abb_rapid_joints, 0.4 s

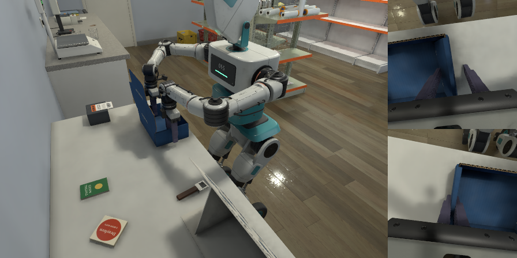R joints 84 60 -90 115 -95 86 -125, 410 -270 811, 1 -1 -100, 1 100 -1, 9. L joints 87 11 -93 94 87 -88 82, 412 -9 816, 0 1 -100, 1 100 1, 63. Torso joints 283. Base. Camera 748 871 1522, -38 -72 -58, -88 47 -1
T_ROB_R: MoveAbsJ [84.1,60.3,-90.3,114.8,-95.4,86.5,-124.8], vmax, fine, tool0;
T_ROB_R: g_MoveTo 8.7;
T_ROB_L: MoveAbsJ [87.1,11.2,-92.7,93.9,87.1,-87.7,82.2], vmax, fine, tool0;
T_ROB_L: g_MoveTo 62.6;
Set_torso [282.8];
Set_base [0.0,0.0,0.0];

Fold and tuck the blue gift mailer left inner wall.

T_ROB_R: MoveAbsJ [83.1,59.5,-91.1,113.8,-95.7,85.6,-125.0], vmax, fine, tool0;
T_ROB_R: g_MoveTo 0.0;
T_ROB_L: MoveAbsJ [87.0,11.1,-92.6,93.3,87.4,-87.9,81.6], vmax, fine, tool0;
T_ROB_L: g_MoveTo 0.4;
Set_torso [282.0];
